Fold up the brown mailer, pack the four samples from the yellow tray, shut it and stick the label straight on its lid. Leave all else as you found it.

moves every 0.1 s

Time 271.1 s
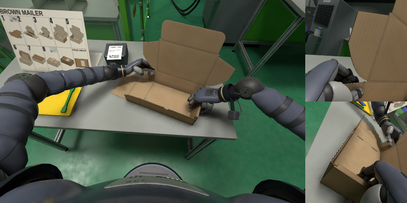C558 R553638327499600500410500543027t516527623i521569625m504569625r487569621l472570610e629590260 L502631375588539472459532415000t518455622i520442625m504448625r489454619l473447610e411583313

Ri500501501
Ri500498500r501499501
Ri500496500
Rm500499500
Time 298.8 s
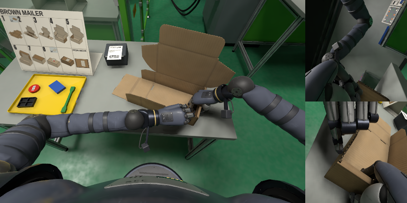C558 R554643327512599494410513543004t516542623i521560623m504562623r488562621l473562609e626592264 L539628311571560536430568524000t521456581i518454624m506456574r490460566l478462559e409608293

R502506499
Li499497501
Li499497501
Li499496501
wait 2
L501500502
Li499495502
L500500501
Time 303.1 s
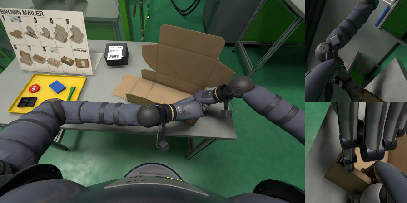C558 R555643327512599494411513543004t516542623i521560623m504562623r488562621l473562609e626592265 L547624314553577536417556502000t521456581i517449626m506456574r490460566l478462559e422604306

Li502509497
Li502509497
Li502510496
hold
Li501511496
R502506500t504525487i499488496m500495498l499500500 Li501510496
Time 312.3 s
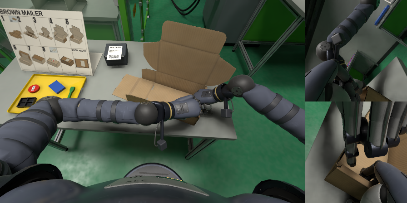C558 R554642326513599493411514543025t515526624i521567626m504567625r488568621l473570609e626592265 L545621314551578536416555501000t521456581i517452625m506456574r490460566l478462559e420602306

L498492500i500498501
Li500499501
Li500500501
hold
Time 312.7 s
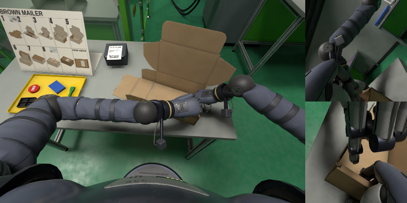C558 R554642326513599493411514543025t515526624i521567626m504567625r488568621l473570609e626592265 L544620314551578536416555502000t521456581i517452625m506456574r490460566l478462559e419600307

Li500501500
Li500501500
Li500501500
hold
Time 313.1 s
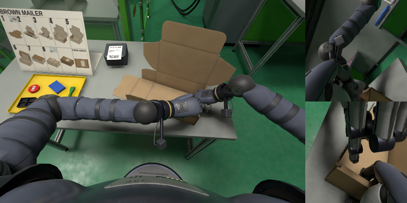C558 R554642326513599493411514543025t515526624i521567626m504567625r488568621l473570609e626592265 L544620314551578536416555502000t521456581i517452624m506456574r490460566l478462559e419600307

hold
Li500499500
hold
Li500499500
hold
Li500498501
hold
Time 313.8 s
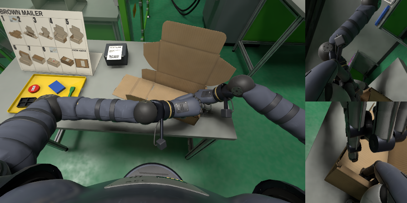C558 R554642326513599493411514543025t515526624i521567626m504567625r488568621l473570609e626592265 L544620314552578536416555502000t521456581i518454624m506456574r490460566l478462559e419600307

hold
L495499502498503501500i499499500
L490498505496506501500
L485498510494508502500
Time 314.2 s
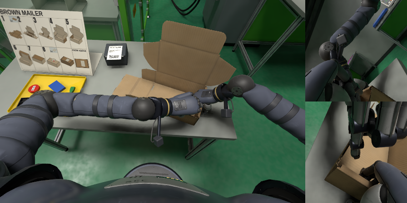C558 R554642326513599493411514543025t515526624i521567626m504567625r488568621l473570609e626592265 L542620315552579531416554504000t521456581i518454624m506456574r490460566l478462559e417595309

L482498513493511503500
L484498515493512505500i500498501
L489499515493512506500
L493501515493512506500
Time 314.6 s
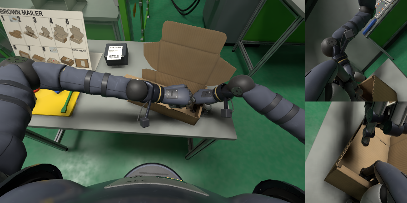C558 R554642326513599493411514543025t515526624i521567626m504567625r488568621l473570609e626592265 L536619320551585514414549513000t521456581i518454624m506456574r490460566l478462559e415568320

L493503517494512506500
L493505517495511507500
L493507516495511507500
L495509515494512507500e546466502
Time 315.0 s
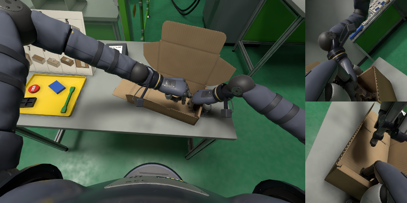C558 R554642326513599493411514543025t515526624i521567626m504567625r488568621l473570609e626592265 L533621326545589501413544523000t521456581i518453624m506456574r490460566l478462559e431539325

L498509514494512507500e540483501
L499508511496510506500
L499507508497507505500e519501502
L499504504
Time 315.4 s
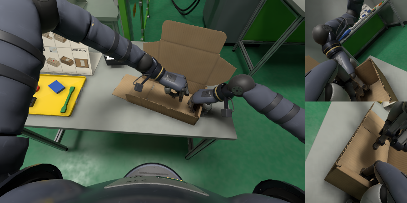C558 R554642326513599493411514543025t515526624i521567626m504567625r488568621l473570609e625592264 L531625331535593486414537534000t521456581i518453624m506456574r490460566l478462559e445535326

hold
hold
hold
R500497499503500505500 L501500500
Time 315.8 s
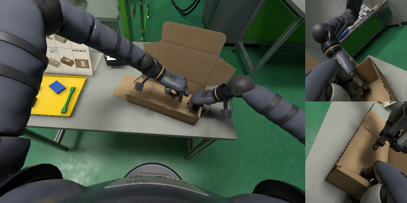C558 R554642326513599493411514543025t515526624i521567626m504567625r488568621l473570609e626592265 L531626332534593486414537535000t521456581i518453624m506456574r490460566l478462559e445535326

R501494498506500511500
R502493498507500513500
R502494498506500511500
R501496500503500507500
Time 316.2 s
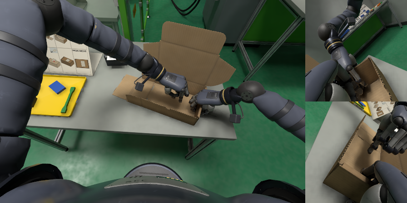C558 R554640326496600502410496543025t515526624i521567626m504567625r488568621l473570609e630589257 L532626332534593486414537534000t521456581i518453624m506456574r490460566l478462559e445535326

hold
hold
hold
Rt500503500i500495500m500496500r499497500l500496500
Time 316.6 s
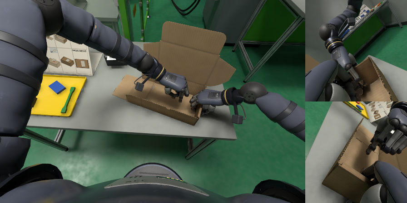C558 R554639326494600503410493543025t515526624i521567626m504567625r488568621l473570609e630589256 L532626332534593486414537534000t521456581i518453624m506456574r490460566l478462559e445535326

Rt500504500i500494500m500495500r499496500l500495500
Ri500494500m500495500l500495500
Rt500503501i500494500m500495500r500496500l500495500
Rt500503501i500494500m500495500r500496500l500495500
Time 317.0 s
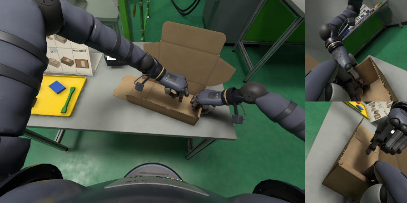C558 R554639326494600502410493543016t515530624i521560626m504561625r487564621l473564609e630589256 L532626332534593486414537534000t521456581i518453624m506456574r490460566l478462559e445535326

Rt500503500i500494500m500495500r500496500l500495500
R500500499t500506500i500493500m500495500r500496500l500495500
Rt500506500i500493500m500495500r500496500l500495500
Rt499500500i500498499m500497500r500496500l500495500
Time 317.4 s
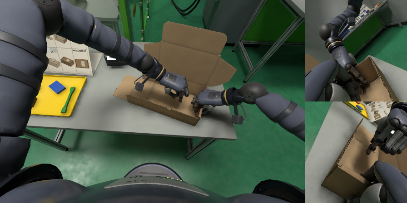C558 R554639326494600503410493543006t515533625i521554627m504556626r487558621l472558609e630589256 L532626332534593486414537534000t521456581i518453624m506456574r490460566l478462559e445535326

Rt501516494i499490495m500496497r500490500l500494500
R500501500t504532485i499483492m501493496l501498499
Rt506543476i499478488m501490494l501498499
Rm501491495r502493497l501498499
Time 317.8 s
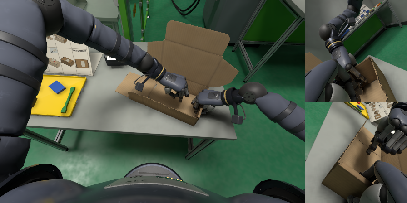C558 R554639326494600503410493543003t516535624i523553626m504554624r486553623l473555609e630589256 L532626332534593486414537534000t521456581i518453624m506456574r490460566l478462559e445535326

Rt504541477i495476488m500490496r502492496l500499500
Ri497475487m500490495
Rt504539478i498474487r501493497l500499500
hold
hold
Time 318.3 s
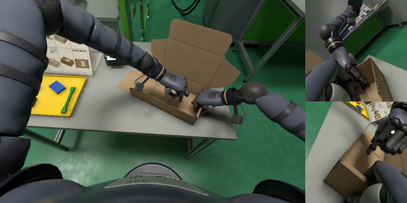C558 R554639326494600502410493543003t516536624i522554626m503553624r487552622l473553609e630589256 L532626332534593486414537534000t521456581i518453624m506456574r490460566l478462559e445535326

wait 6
R500501500
R500504500m501491496r502493497l500499500
R500507500
R500510500
R500512500
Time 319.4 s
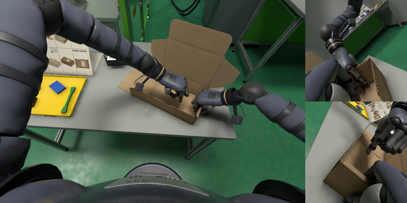C558 R554640327493600504410493543002t517536624i522553626m503553624r488552622l473552609e630589256 L532626332534593486414537535000t521456581i518453624m506456574r490460566l478462559e445536327

R500515500499500498500t504540478m502491495r500494497l500499500
R500516500498500497500
R500517500497500496500
R500517500496500496500
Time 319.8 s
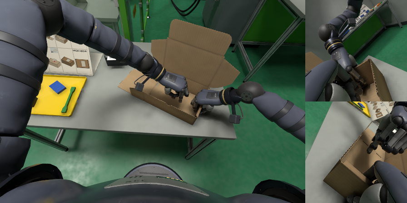C558 R554640327497600503410496543002t517535624i522553626m506552624r487551621l472552609e630590258 L532626332534593486414537535000t521456581i518453624m506456574r490460566l478462559e446536327

R500517500496500495500
R500518500496500495500m499491496l501499500
R500517500496500495500
R500517500496500495500
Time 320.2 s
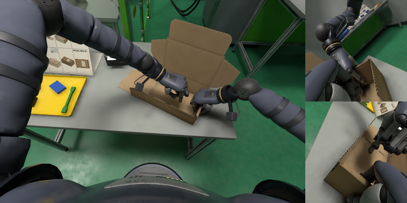C558 R554640327503600500410503543002t517535624i522553626m504552623r487550621l473551609e628591261 L532626332534593486414537535000t521456581i518453624m506456574r490460566l478462559e446536327

R500518500497500495500
R501517499497501495500
R501517499496501495500
R501517499496500496500
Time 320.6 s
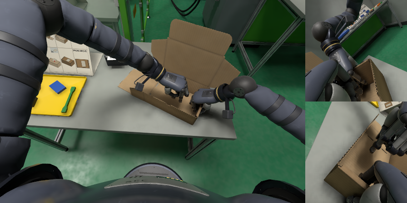C558 R553640327510599496410511543002t517533624i521551625m504551623r487549621l473551609e627592264 L532626332534593486414537535000t521456581i518453624m506456574r490460566l478462559e446536327

R502517499
R502518499
hold
R502517499
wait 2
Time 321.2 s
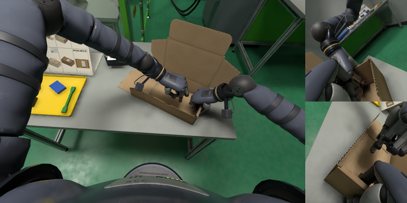C558 R553640327511599496410511543002t517533624i521551625m504550623r487549620l473551609e626592265 L532626332534593486414537535000t521456581i518453624m506456574r490460566l478462559e446536327

hold
L498494508499499498500
L494486514498497495500e478504499
L487477520497494492500e460510498
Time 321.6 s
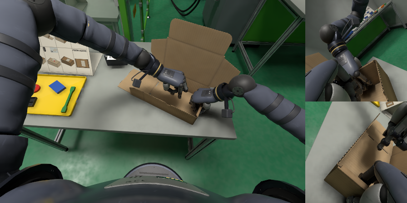C558 R553640327511599496410511543002t517533624i521551625m504550623r487549620l473551609e626592265 L530621335539591486415542531000t521456581i518453624m506456574r490460566l478462559e441535327

L479474522496491490500e448515495
L469480518497489491500e441516490
L461490510498488493500
L457495507499489495500
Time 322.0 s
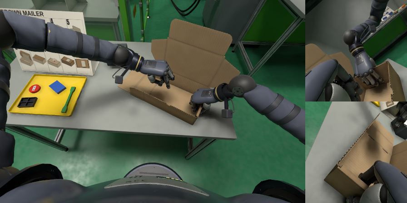C558 R553640327511599496410511543002t517533624i521551625m504550623r487549620l473551609e626592265 L516613341552585491417553515000t521456581i518453624m506456574r490460566l478462559e417542322

L455498505499490496500
L454498505499491497500
L453499505499491497500e454510470
L453499504499491496500
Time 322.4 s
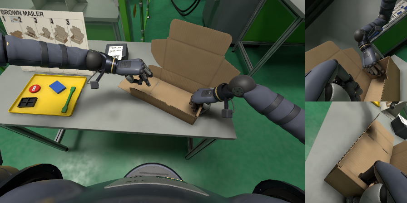C558 R553641327511599496410511543002t517533624i521551625m504550623r487549620l473551609e626592265 L495612343558582499418558503000t521456581i518453624m506456574r490460566l478462559e396545311

L454499504499491496500e459514464
L456500505499490497500
L458503508499488497500
R503518499 L463507515500486496500
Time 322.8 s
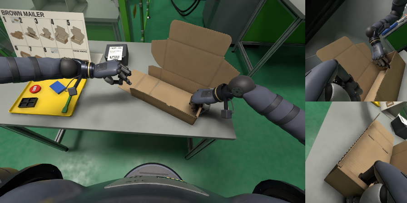C558 R553641327511599496410511543002t517533624i521551625m504550623r487549620l473551609e626593265 L476612345562578509423562489000t521456581i518453624m506456574r490460566l478462559e380550296

L468511524501485496500
L473515532500485497500
L478517536500486497500
L484514531501488498500
